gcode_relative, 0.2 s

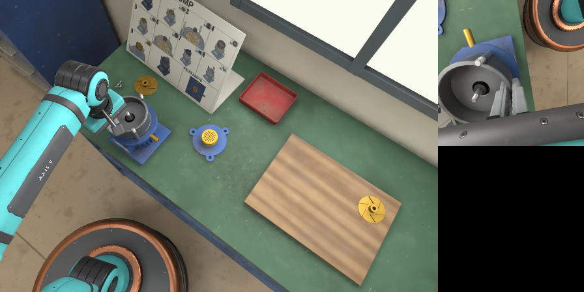R 489 -9 159, 0 0 -100, -94 35 0, 6. Camera 226 -367 922, 36 8 -93, 27 -96 2

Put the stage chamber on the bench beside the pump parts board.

G91 G1 X-0.2 Y0.1 Z22.1 A0.0 B0.0 C0.0 S0.3
